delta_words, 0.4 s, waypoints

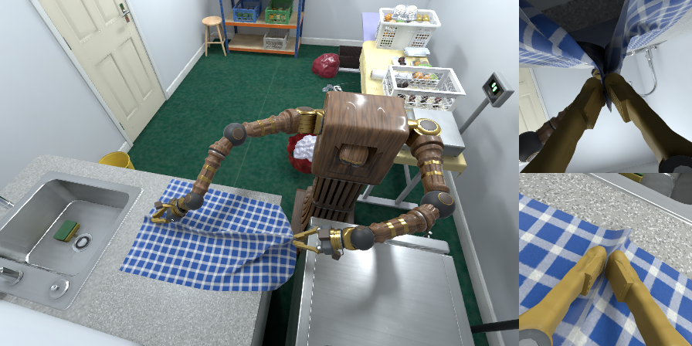R -459 862 439, -86 50 -9, -8 4 100, 2. L 98 798 310, -90 41 13, -16 -4 -99, 3. Camera 1796, -3 79 61, 100 4 0

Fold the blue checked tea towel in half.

R left 11 up 80 away 3 tipaway 1 ccw 5 tipleft 5 open 3 L left 3 up 37 near 2 tipaway 2 ccw 3 tipleft 2 close 3
